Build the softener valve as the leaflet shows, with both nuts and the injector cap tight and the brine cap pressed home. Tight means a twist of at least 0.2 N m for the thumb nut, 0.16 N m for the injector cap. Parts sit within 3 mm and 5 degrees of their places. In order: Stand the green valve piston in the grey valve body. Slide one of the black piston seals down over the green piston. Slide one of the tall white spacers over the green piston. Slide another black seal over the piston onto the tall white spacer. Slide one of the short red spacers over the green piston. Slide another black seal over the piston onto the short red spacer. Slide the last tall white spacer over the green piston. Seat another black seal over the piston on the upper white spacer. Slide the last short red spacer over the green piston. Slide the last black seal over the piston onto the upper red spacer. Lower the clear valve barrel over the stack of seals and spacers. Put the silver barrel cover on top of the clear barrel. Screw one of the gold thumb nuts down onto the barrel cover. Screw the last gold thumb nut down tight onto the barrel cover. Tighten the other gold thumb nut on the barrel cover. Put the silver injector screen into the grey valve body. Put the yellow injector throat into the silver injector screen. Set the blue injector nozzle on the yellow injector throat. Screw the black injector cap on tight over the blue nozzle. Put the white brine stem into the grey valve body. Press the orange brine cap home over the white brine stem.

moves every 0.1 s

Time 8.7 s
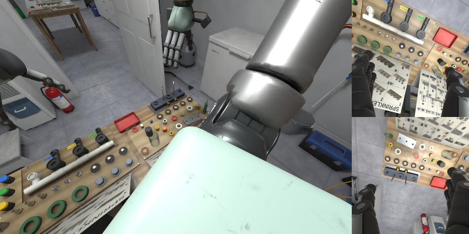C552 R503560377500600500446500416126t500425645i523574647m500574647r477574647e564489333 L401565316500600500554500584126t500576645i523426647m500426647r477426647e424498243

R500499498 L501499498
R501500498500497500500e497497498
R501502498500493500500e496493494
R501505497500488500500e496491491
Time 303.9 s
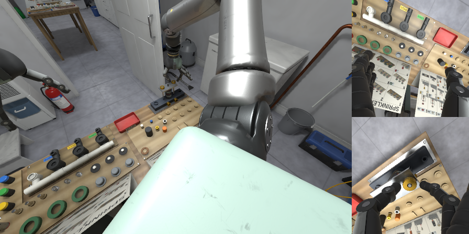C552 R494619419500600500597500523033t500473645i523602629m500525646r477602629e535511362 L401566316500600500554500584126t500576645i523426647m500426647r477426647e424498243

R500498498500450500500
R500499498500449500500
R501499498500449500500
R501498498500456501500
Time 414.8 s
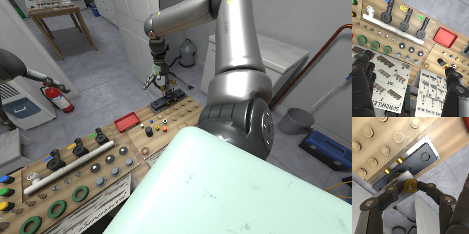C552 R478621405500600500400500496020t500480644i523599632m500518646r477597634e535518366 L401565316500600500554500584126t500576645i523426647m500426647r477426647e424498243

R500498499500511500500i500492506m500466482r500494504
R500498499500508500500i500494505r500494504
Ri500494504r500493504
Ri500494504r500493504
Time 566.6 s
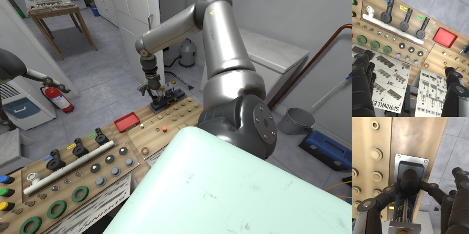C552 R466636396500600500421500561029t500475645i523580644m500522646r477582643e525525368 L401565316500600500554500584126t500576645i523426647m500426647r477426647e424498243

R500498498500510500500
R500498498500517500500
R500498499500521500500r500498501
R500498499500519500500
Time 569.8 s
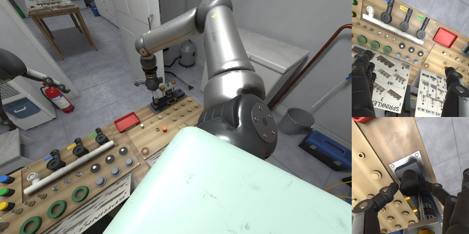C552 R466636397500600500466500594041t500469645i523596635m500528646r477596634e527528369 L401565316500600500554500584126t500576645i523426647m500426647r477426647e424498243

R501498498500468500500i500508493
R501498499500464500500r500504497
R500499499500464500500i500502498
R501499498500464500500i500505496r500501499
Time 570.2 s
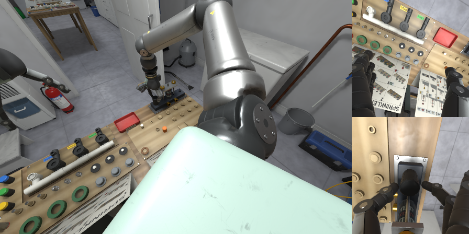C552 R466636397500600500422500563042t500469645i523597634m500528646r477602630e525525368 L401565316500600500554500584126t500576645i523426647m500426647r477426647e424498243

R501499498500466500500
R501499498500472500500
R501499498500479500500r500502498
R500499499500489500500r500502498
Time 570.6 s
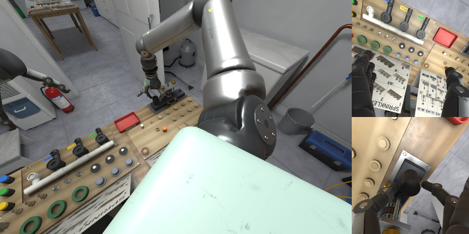C552 R466636396500600500405500531042t500469645i523601630m500528646r477601631e524522368 L401565316500600500554500584126t500576645i523426647m500426647r477426647e424498243

R500499499
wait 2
Rt500503500m500497500r500502498
Rt500506500m500494500
R500498498t500510500m500496500
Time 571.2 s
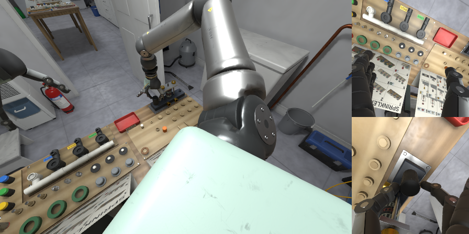C552 R466636396500600500404500529035t500472645i523602630m500525646r477600631e524522368 L401565316500600500554500584126t500576645i523426647m500426647r477426647e424498243

Rt500504500m500496500
Rt500499500m500499500
Rt500506498i500499500m500487496r500501499
Rt500515495i500497503m500476491r500498502
Rt500522492i500494505m500469486r500495504
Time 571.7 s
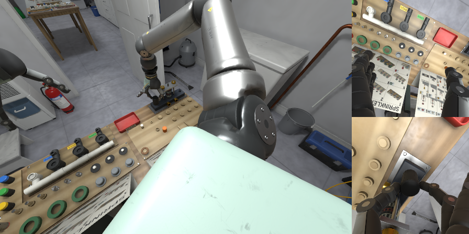C552 R466636396500600500404500529031t500474645i523599632m500522646r477599632e523522367 L401565316500600500554500584126t500576645i523426647m500426647r477426647e424498243

Ri500493505m500471487r500493505
Rt500522492i500493505m500470487r500493505
R501498499500503500500i500493505r500493505
R500498499500508500500i500493504r500493504
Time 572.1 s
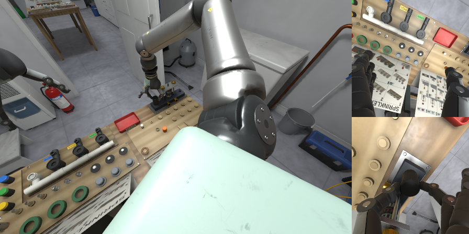C552 R466636396500600500405500530029t500475644i523592638m500522646r477592638e524522368 L401565316500600500554500584126t500576645i523426647m500426647r477426647e424498243

R500498499501513500500i500493504r500493504
R500498499501519500500
R500498499500520500500i500494503r500494503
R500498499500517500500
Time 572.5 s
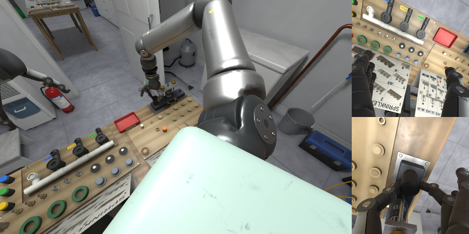C552 R466636397500600500413500550029t500475644i523585642m500522646r477585642e524524368 L401565316500600500554500584126t500576645i523426647m500426647r477426647e424498243

R500498498500511500500i500494503r500495503
Ri500495502r500496502
hold
hold
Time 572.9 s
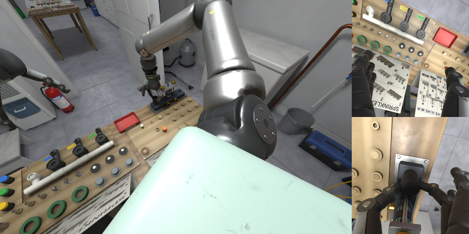C552 R466636396500600500421500561029t500475644i523577645m500522646r477578645e525524368 L401565316500600500554500584126t500576645i523426647m500426647r477426647e424498243

hold
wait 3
R500497498500505500500
R500497498500511500500
R500498499500517500500
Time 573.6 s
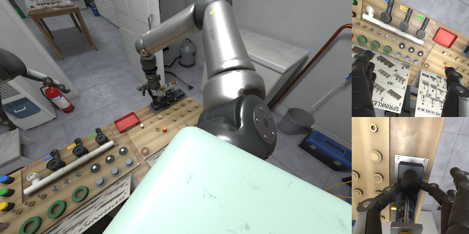C552 R466636396500600500426500567029t500475644i523577645m500522646r477578645e525525368 L401565316500600500554500584126t500576645i523426647m500426647r477426647e424498243

R500497499500521500500
R500497499500519500500
R500498498501514500500
R500497498501508500500
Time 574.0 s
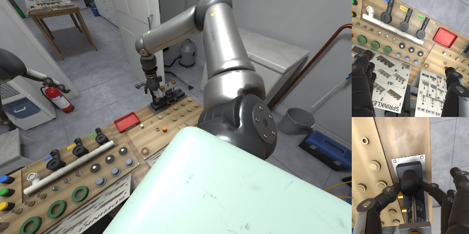C552 R466636396500600500446500584029t500475644i523577645m500522646r477578645e526526369 L401565316500600500554500584126t500576645i523426647m500426647r477426647e424498243

hold
hold
hold
hold
R500498499500505500500
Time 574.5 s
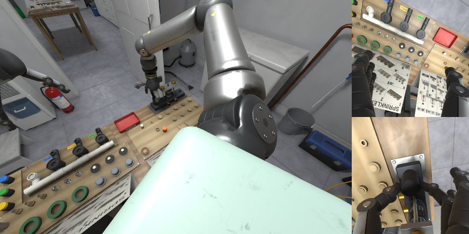C552 R466636396500600500449500586029t500475644i523577645m500522646r477578645e526526369 L401565316500600500554500584126t500576645i523426647m500426647r477426647e424498243

R500498499500511500500
R500498499500517500500
R500498499500521500500
R500498499500519500500
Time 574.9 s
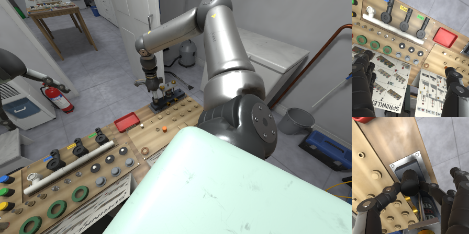C552 R466636397500600500473500596029t500475644i523577645m500522646r477578645e526527369 L401565316500600500554500584126t500576645i523426647m500426647r477426647e424498243

R500498499500513500500
R500498499500507500500
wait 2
Rt500516495m500477492
Rt500505499m500492498
Rt500499500m500500501
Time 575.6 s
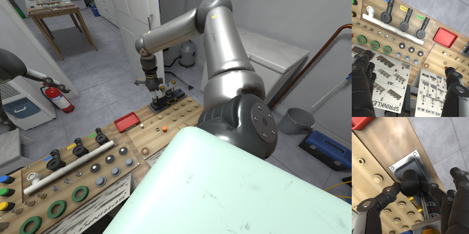C552 R466636397500600500482500598029t500475644i523577645m500522646r477578645e527528369 L401565316500600500554500584126t500576645i523426647m500426647r477426647e424498243

Rm500501500
hold
Rt500500499m500501499
Rt500498499m500503499
Rt500497500m500504500
Rt500497500m500503500
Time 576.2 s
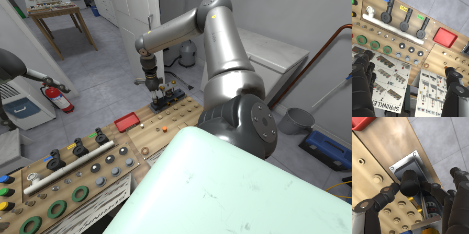C552 R466636397500600500482500598038t500471644i523577645m500526646r477578645e527528369 L401565316500600500554500584126t500576645i523426647m500426647r477426647e424498243

Rt500498500i500505498r500504498
R501499498500499500500t500499500i500515492m500501500r500514492
R501499498500493500500i500517491m500501500r500517490
R500498498500484500500i500516490r500516490
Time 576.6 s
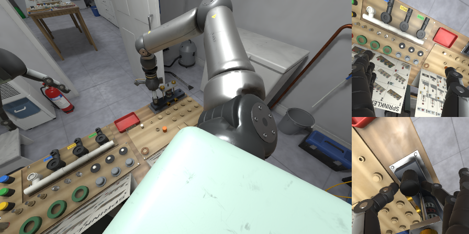C552 R466636397500600500474500597040t500470644i523592638m500528646r477591638e527528369 L401565316500600500554500584126t500576645i523426647m500426647r477426647e424498243

R500498498500475500500i500512491m500501501r500512491
R500498498500468500500i500506495r500508493
R500498498500464500500i500507494e496497499
R501499499501464500500r500504497
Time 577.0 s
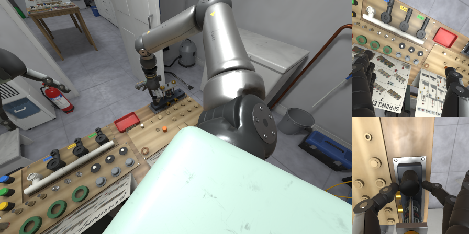C552 R466635396500600500432500573041t500470644i523599632m500529647r477601630e525526369 L401565316500600500554500584126t500576645i523426647m500426647r477426647e424498243

R501499499501465500500i500504496
R501498499500465500500i500502498
R500499498500471500500
R501499498500480500500
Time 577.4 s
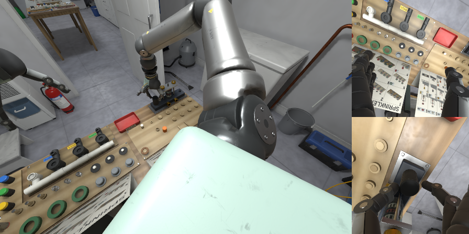C552 R466636396500600500406500534041t500470644i523602629m500529647r477603629e524523368 L401565316500600500554500584126t500576645i523426647m500426647r477426647e424498243

R501499498500489500500
hold
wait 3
Rt500502501m500496500
R500498499t500506501m500494500
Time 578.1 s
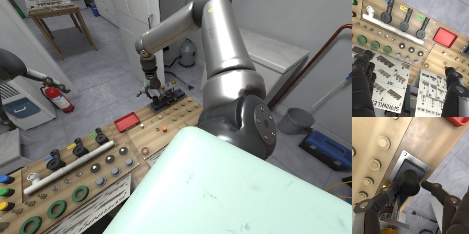C552 R466636396500600500404500529041t500470644i523602629m500528647r477603629e524523368 L401565316500600500554500584126t500576645i523426647m500426647r477426647e424498243

Rt500509501
Rt500505500m500494500
Rt500504499m500494499
Rt500511496i500496504m500482494r500497502
Rt500519492i500494505m500471487r500494505
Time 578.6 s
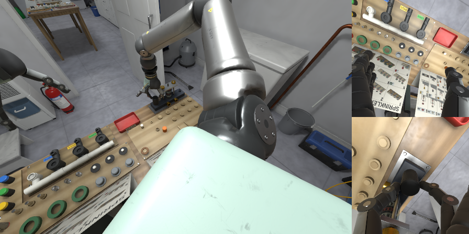C552 R466636396500600500404500529031t500474645i523602629m500523647r477602630e524523368 L401565316500600500554500584126t500576645i523426647m500426647r477426647e424498243

Rt500521492i500494505m500470486r500494505
Rt500522492i500494505m500469486r500494505
Rt500522492i500494505m500469486r500494505
R500498498500503500500i500493505r500493505
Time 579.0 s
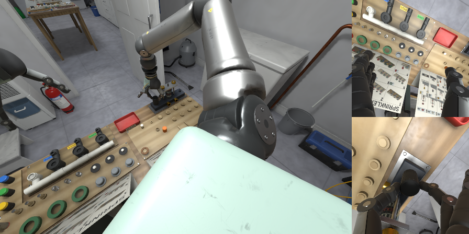C552 R466636396500600500404500529029t500475645i523595635m500522646r477595635e524523368 L401565316500600500554500584126t500576645i523426647m500426647r477426647e424498243

R500498499500507500500m500468486r500493505
R500498499500513500500
R501498499500520500500i500495503r500494504
R501498499500520500500i500494503
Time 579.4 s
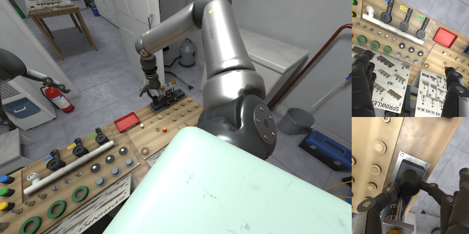C552 R466636396500600500410500543029t500475645i523590639m500521646r477589640e524524368 L401565316500600500554500584126t500576645i523426647m500426647r477426647e424498243

R501498499500516500500
R501498499500511500500i500495503
Ri500495502
hold
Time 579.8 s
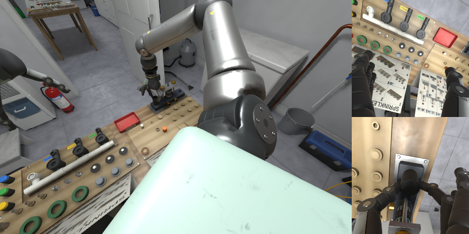C552 R466636397500600500421500561029t500475645i523583643m500522646r477585642e525525368 L401565316500600500554500584126t500576645i523426647m500426647r477426647e424498243

hold
Ri500497501
hold
R501498499
R501498500
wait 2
R501498499501505500500
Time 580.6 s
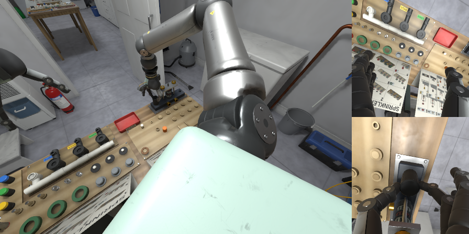C552 R466636397500600500421500561029t500475645i523578645m500521646r477585642e525525369 L401565316500600500554500584126t500576645i523426647m500426647r477426647e424498243

R501498499501511500500
R501498499500518500500
R501498499500522500500
R501498499500519500500
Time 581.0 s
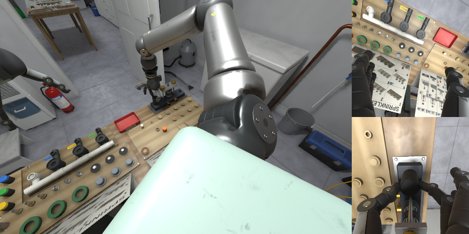C552 R466636397500600500438500578029t500475645i523578645m500521646r477585642e526526369 L401565316500600500554500584126t500576645i523426647m500426647r477426647e424498243

R501498499500513500500
R501498499500507500500
hold
hold
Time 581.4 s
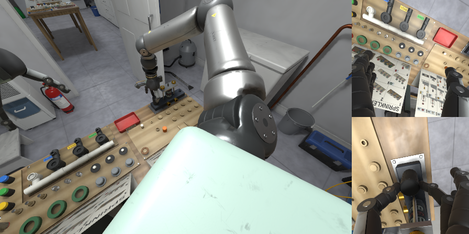C552 R466636397500600500448500585029t500475645i523578645m500521646r477585642e527527369 L401565316500600500554500584126t500576645i523426647m500426647r477426647e424498243

R501498499500505500500
R501498499500511500500
R501498499500517500500
R501498499500521500500
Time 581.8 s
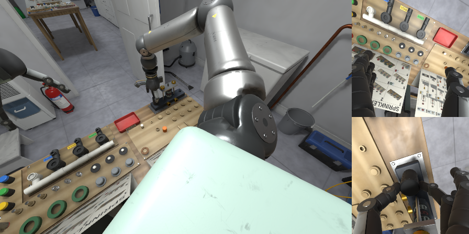C552 R466636397499600500462500592029t500475645i523578645m500521646r477585642e527528369 L401565316500600500554500584126t500576645i523426647m500426647r477426647e424498243

R501498499500519500500
R501498499500514500500
R501498499500507500500
hold
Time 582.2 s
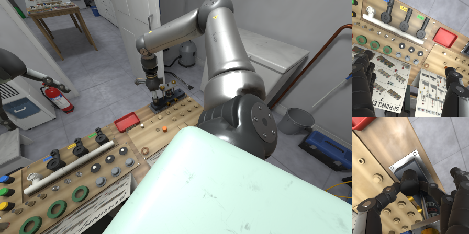C552 R466636397499600500482500598029t500475645i523578645m500521646r477585642e528529370 L401565316500600500554500584126t500576645i523426647m500426647r477426647e424498243

hold
Rt500516495m500476491
Rt500506499m500492498
Rt500499500m500500501
Rm500501500
Rt500500499
Rt500500499m500501499
Rt500498499i500502499m500503499r500501499
Rt500496500i500509495m500506500r500506496
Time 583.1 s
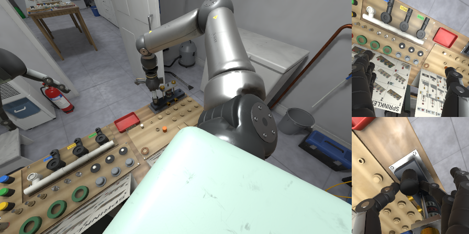C552 R466636397499600500482500598035t500471645i523578645m500524647r477585642e528529370 L401565316500600500554500584126t500576645i523426647m500426647r477426647e424498243

Rt500495500i500514492m500505500r500510493
Rt500497500i500518489r500514490
R500499499501499500500t500499500i500515491
R500499499501492500500t500501500i500509494r500508493
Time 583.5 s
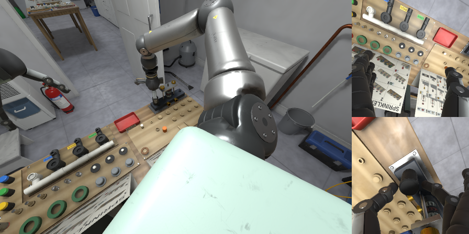C552 R466636397500600500482500598043t500468645i523595635m500529647r477598634e528529370 L401565316500600500554500584126t500576645i523426647m500426647r477426647e424498243

R500498498500484500500i500507495r500505496
R500498498500475500500
R500498498500468500500i500504497
R501499498500465500500
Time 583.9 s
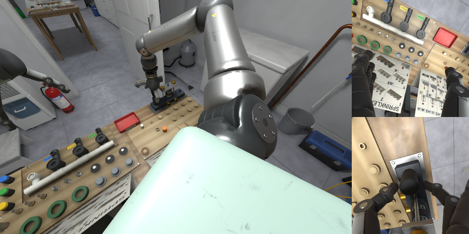C552 R466636397500600500448500586042t500469645i523602630m500529647r477602629e527527369 L401565316500600500554500584126t500576645i523426647m500426647r477426647e424498243

R500499498500464500500
R500499499500463500500
R501499499500465500500
R501499498501472500500
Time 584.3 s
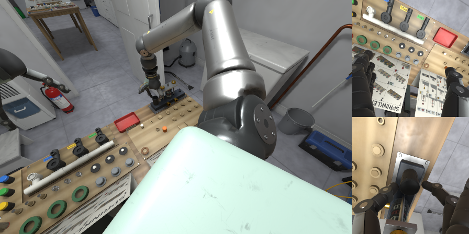C552 R466636397500600500414500552042t500469645i523602630m500529647r477603629e524524368 L401565316500600500554500584126t500576645i523426647m500426647r477426647e424498243

R500498498501480500500
R501498498500489500500
hold
hold
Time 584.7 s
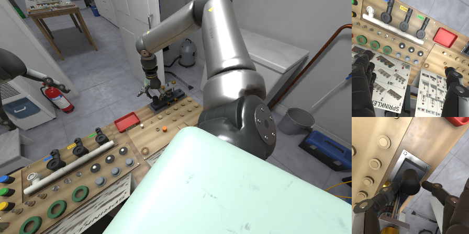C552 R466636397500600500404500528042t500469645i523602630m500529647r477602629e524522368 L401565316500600500554500584126t500576645i523426647m500426647r477426647e424498243

hold
hold
hold
R500500498
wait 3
Rt500503500m500496500
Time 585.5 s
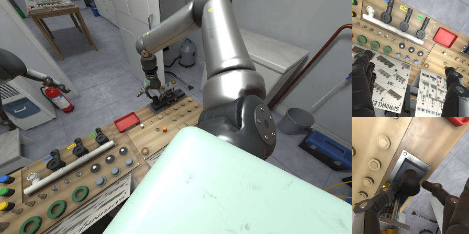C552 R466636396500600500404500529042t500469645i523602630m500529647r477602629e524522368 L401565316500600500554500584126t500576645i523426647m500426647r477426647e424498243

Rt500507500m500495500
Rt500510500m500495500
R500499499t500505500m500495500
Rt500499500m500498500
Rt500507498i500499500m500488497r500499501
